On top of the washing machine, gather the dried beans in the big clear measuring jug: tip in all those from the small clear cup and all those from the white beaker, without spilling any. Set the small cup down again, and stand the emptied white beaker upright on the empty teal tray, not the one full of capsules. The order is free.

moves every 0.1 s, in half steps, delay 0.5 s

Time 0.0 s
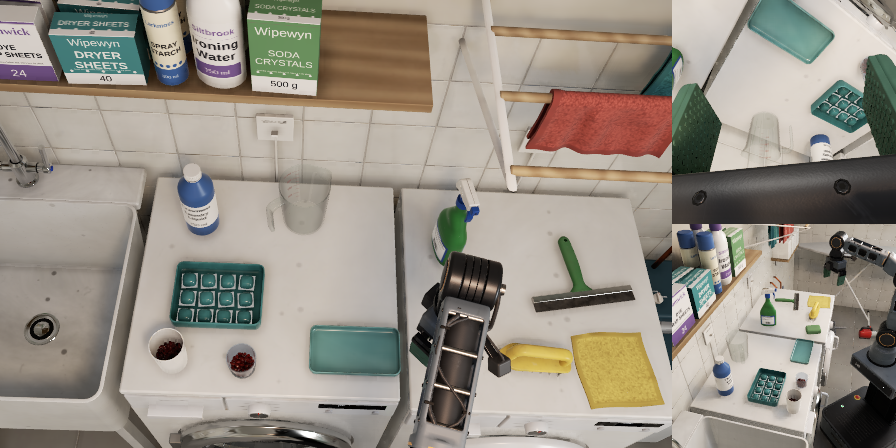C559 R558751350500600500429500430094e538727272

hold
R498500501
R495504505501502502500
R487510513503504503500
R477516521505506505500
R464524531506510508500
R452530536508514510500
R439536541509516514500
R426540544510520519500
R415546548509526523500
R401550546506530526500
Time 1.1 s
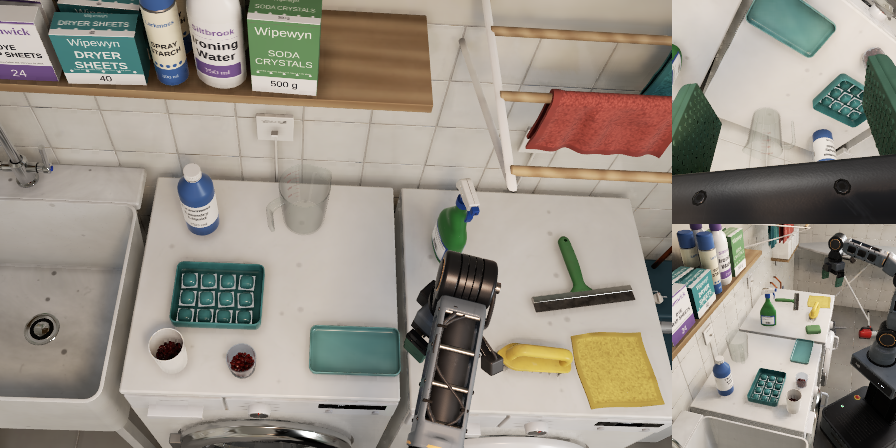C559 R555753352498600503427500432094e538727272

R389552542505534530500
R378556537502540535500
R368558528497544538500
R362560521490548541500
R358560510484554541500
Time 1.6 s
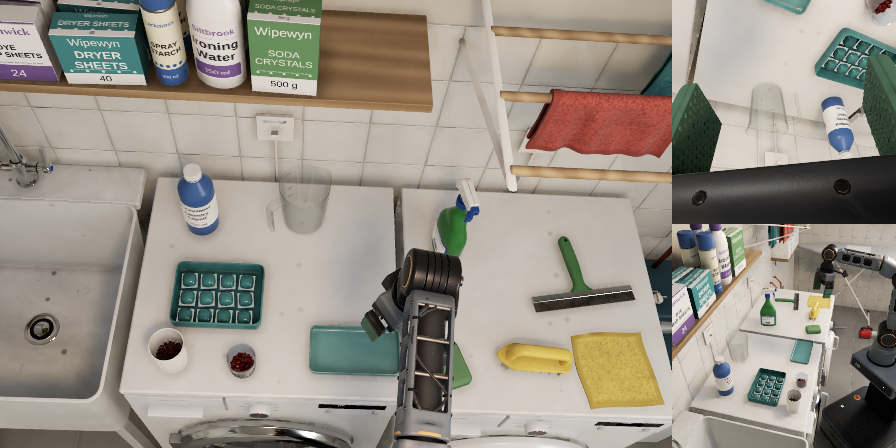C559 R538763363486598511416494445094e538727274

R357562497479560544500
R360566483473564545500
R367568473467566544500
R378570467461570542500
R394572461460574540500
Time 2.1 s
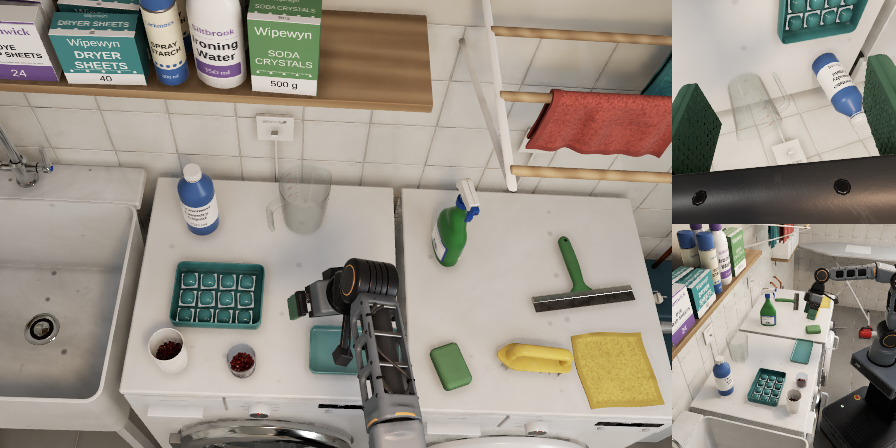C559 R506778372462591520408466479094e536728278

R413576459459576535500
R433574460460578532500
R451574464462580530500
R467572466466580529500
R483570467469580526500
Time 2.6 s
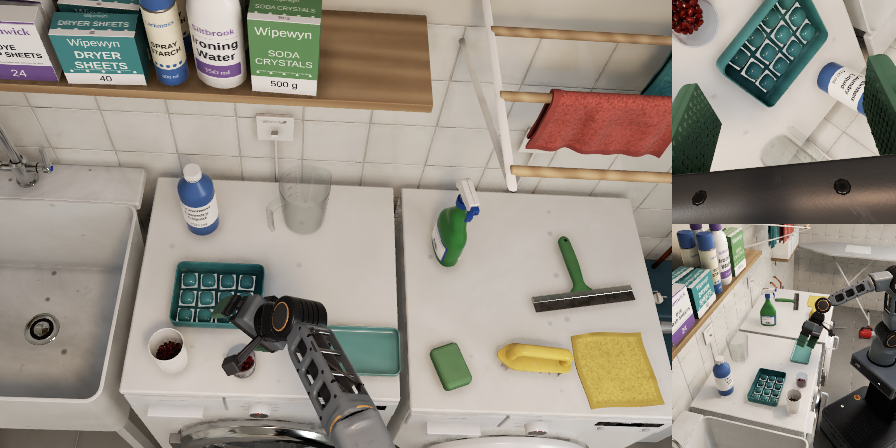C559 R470795368444578526433438542094e532728282

R499562471476578523500
R511554478482576523500
R523544489490574524500
R531534499498570524500
R535522508504564526500
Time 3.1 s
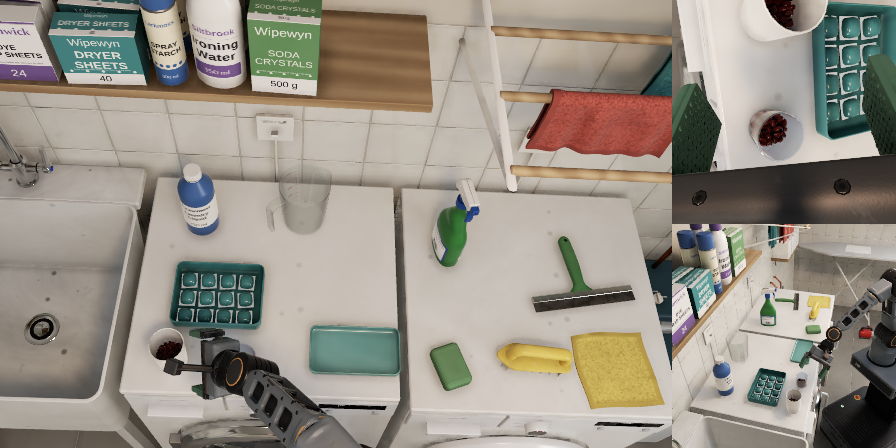C559 R453815358445573541500451587094e525729284

R536512513509558525500
R535504516512554526500
R536500515515548524500
R532496512517540523500
R527492508517534523500
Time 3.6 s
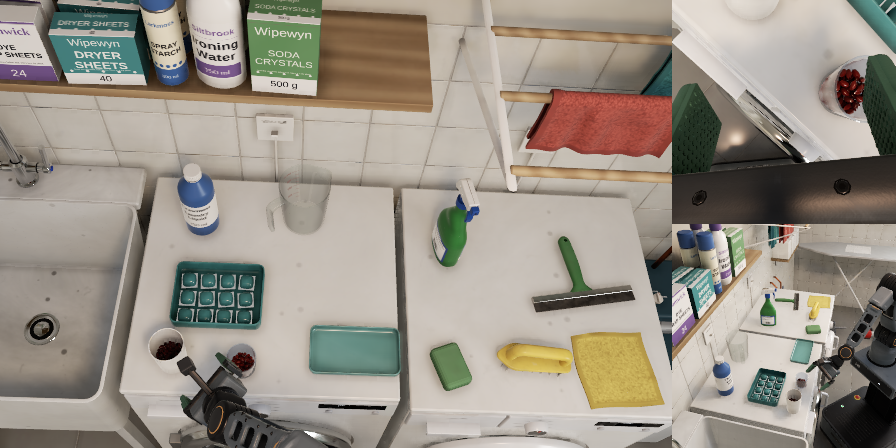C559 R456828354465569563566471569094e519731285

R523492507516530520500
R519492505514524518500
R518492504513518515500
R514494501509514512500
R510496502506510508500
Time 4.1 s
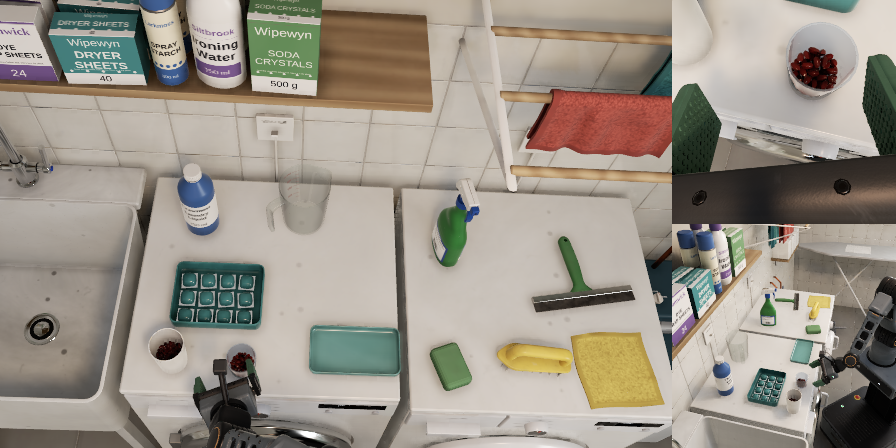C559 R466829357485555582595484528094e514733287

R504498501505506503500
R502498500
hold
hold
hold
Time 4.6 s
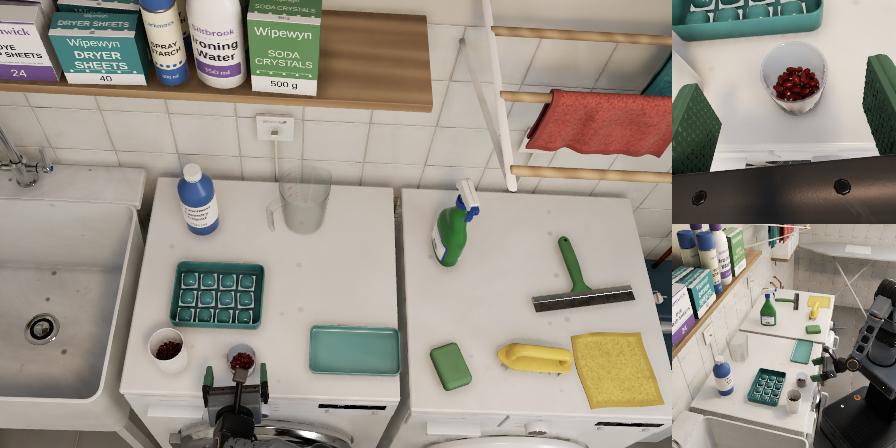C559 R471827358494543590600498507094e511734288

R500506502
R499514504
R500524508
R499534512
R498540518
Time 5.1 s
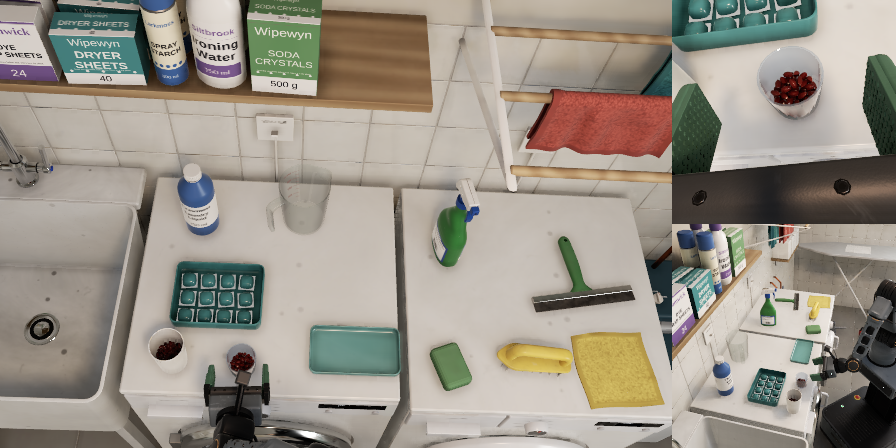C559 R472827359496541591600500504094e511734288

R499544520
R499546522
R498544524
R498542524
R498538524
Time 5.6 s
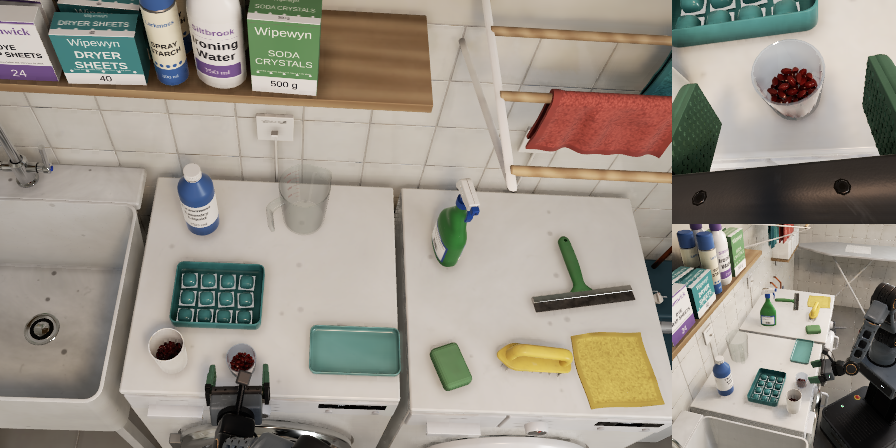C559 R471832361496541591600499504094e507737291

R498532524
R498526524
R499520520
R500514518
R499508512
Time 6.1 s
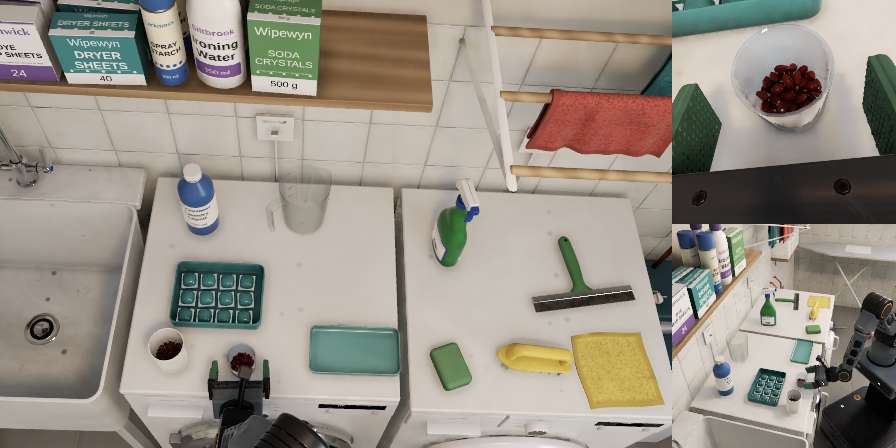C559 R471844367496541591600499504094e499745300

R500504508
R501502504
hold
hold
hold
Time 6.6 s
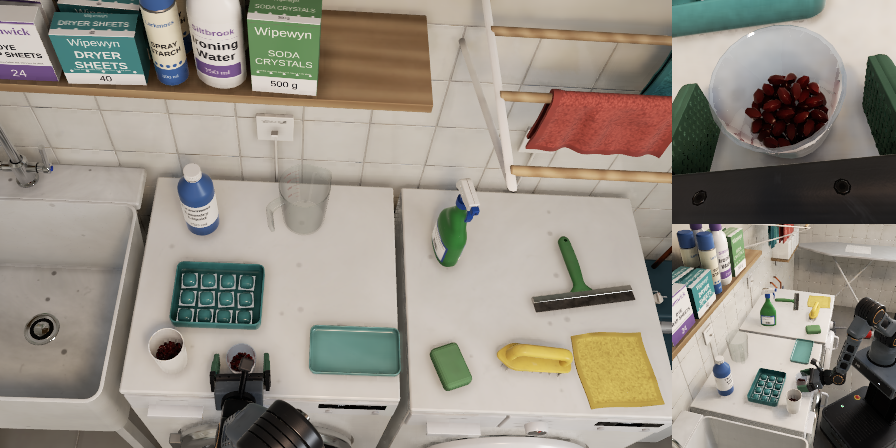C559 R471850373496541591600499504094e496750306

R500500500500500502497
hold
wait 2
R500500500500500498497
hold
R500500500500500500497
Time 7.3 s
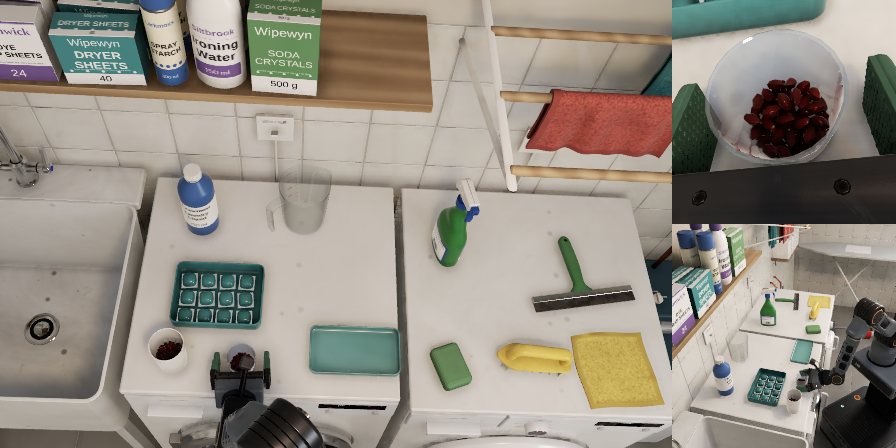C559 R471850373496541591600500504094e496751307

hold
R500500500500500500497
hold
R500500500500500500497
hold
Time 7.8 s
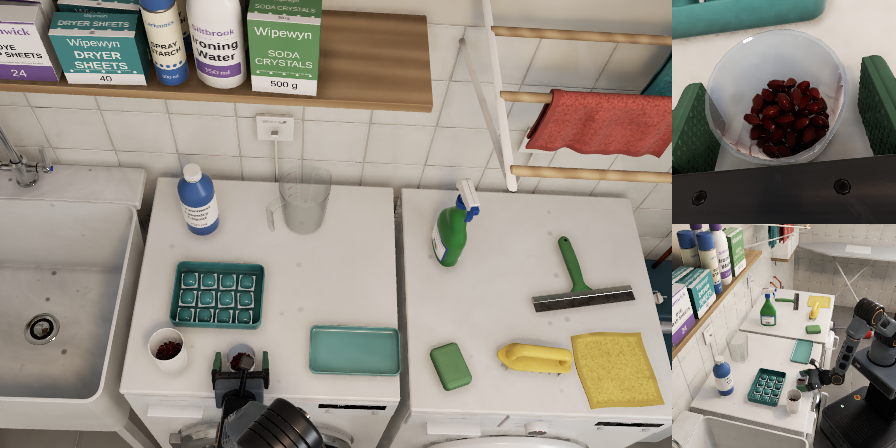C559 R471850373496541591600499504088e496751307

R500500500500500500497
hold
R500500500500500500497
hold
R500500500500500500497
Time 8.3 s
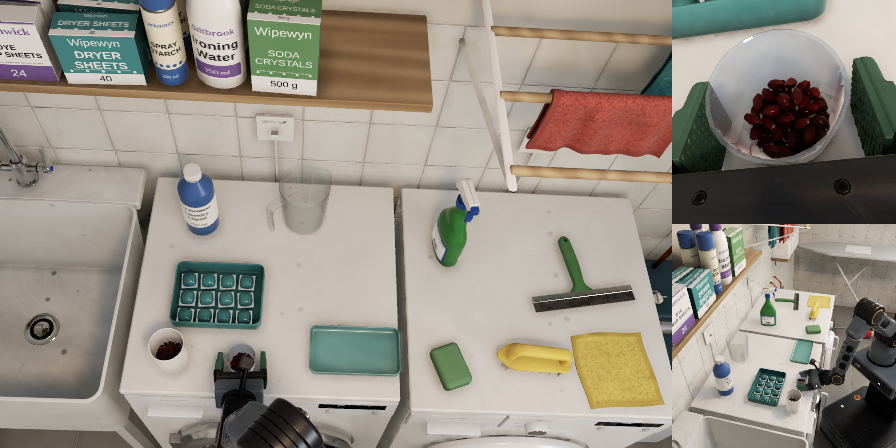C559 R471850373496541591600500504079e496751307

hold
R500500500500500500497
hold
R500500500500500500497
hold
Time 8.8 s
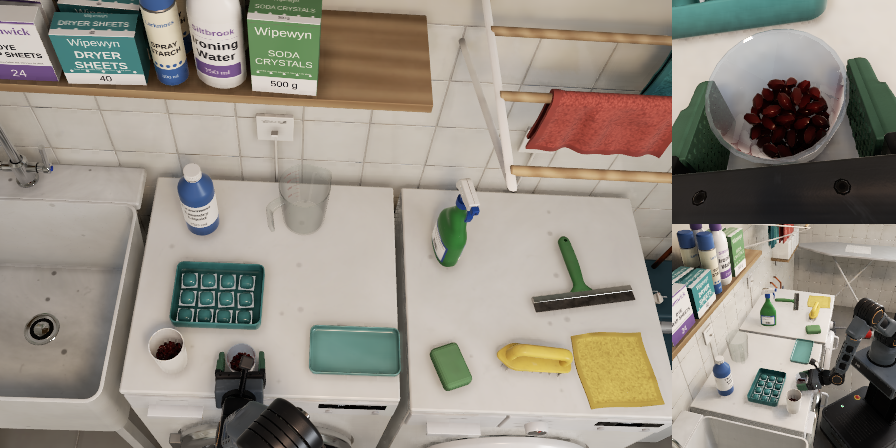C559 R471850373496541591600500504073e496751307

R500500500500500500497
hold
R500500500500500500497
hold
R500500500500500500497
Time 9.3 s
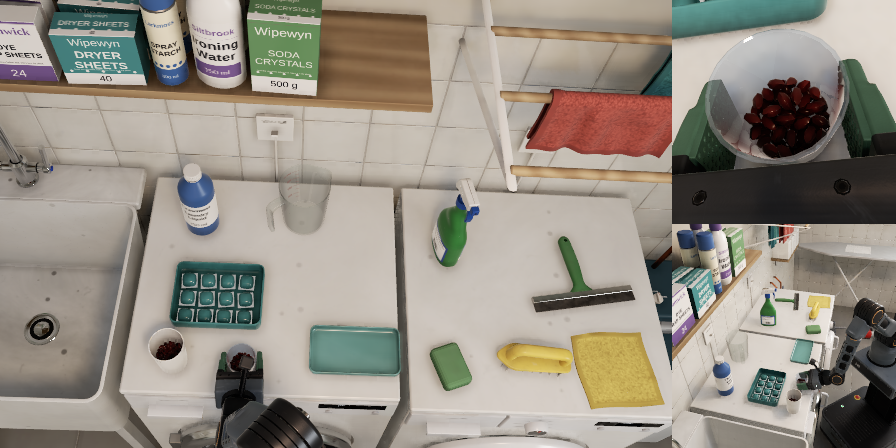C559 R471850373496541591600500504064e495751307

hold
hold
hold
R500496500
R500492500
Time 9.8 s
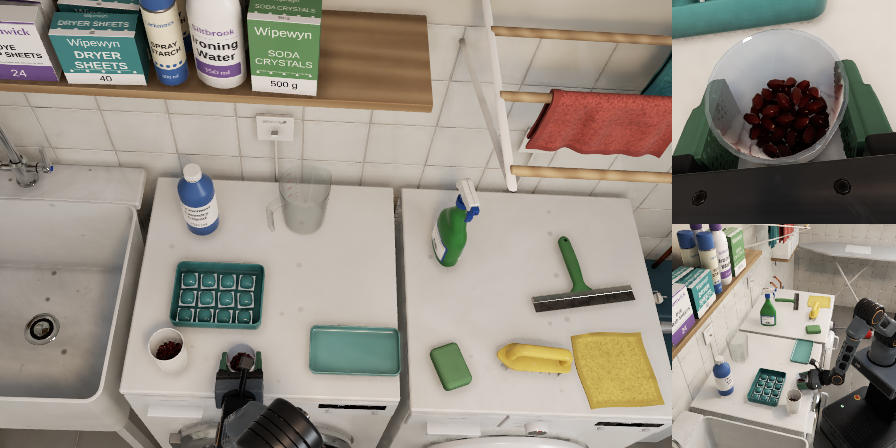C559 R471850373496541591600500504060e495751307

R500484500
R502476500
R501468502
R503464505500502500500
R504460507
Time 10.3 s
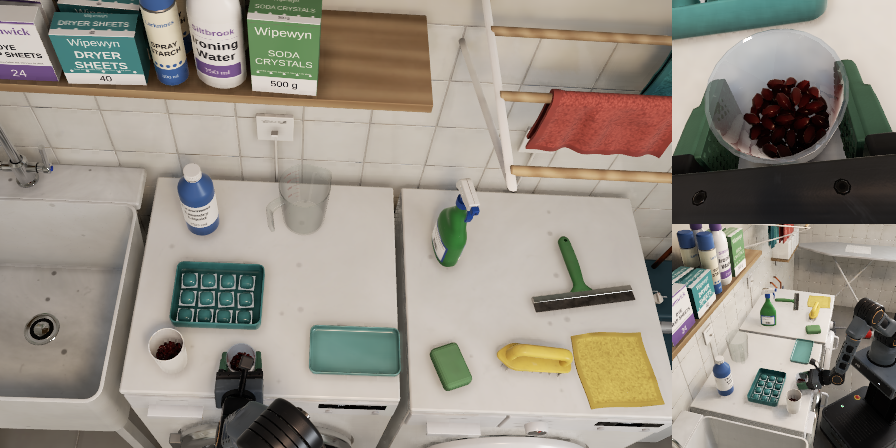C559 R471850373496541591600500504060e496751307

R506456510
R508450516500502500500
R510450521500504500500
R514450526500504500500
R519450531500504500500
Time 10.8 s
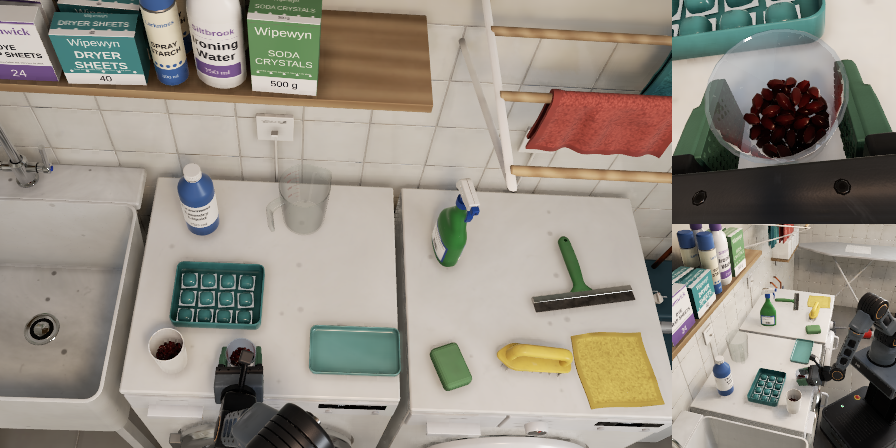C559 R471842374497541591600500504060e499746304

R521448540500504500500
R526450547500506500500
R531454552500506500500
R534458557500506498500
R538460564500508498500
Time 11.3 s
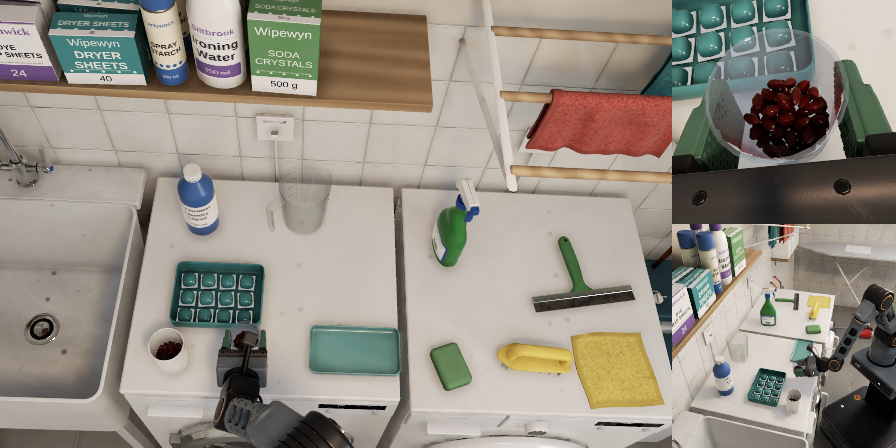C559 R474830379499541591600500501060e507740300

R541464571500508498500
R543468578500508498500
R544472584500506498500
R545476587500506498500
R547478587501506496500
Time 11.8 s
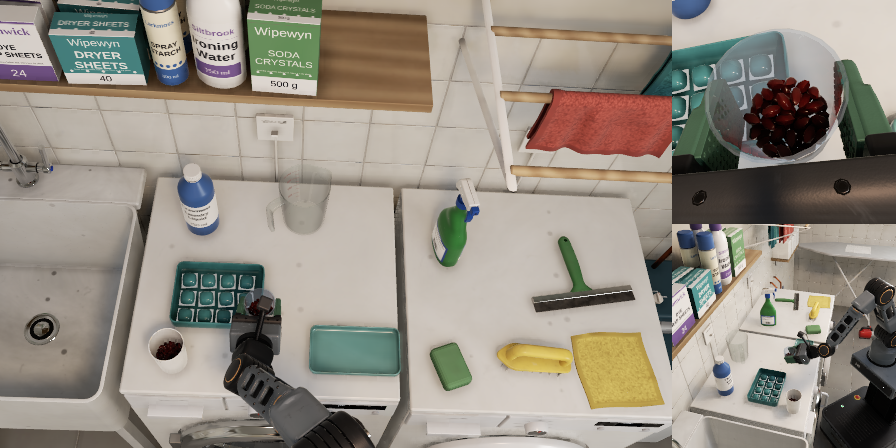C559 R482817393504541591600499496060e515736299

R549480590499506496500
R549484590499504496500
R547490589499502494500
R545492587500502492500
R542494584500502492500
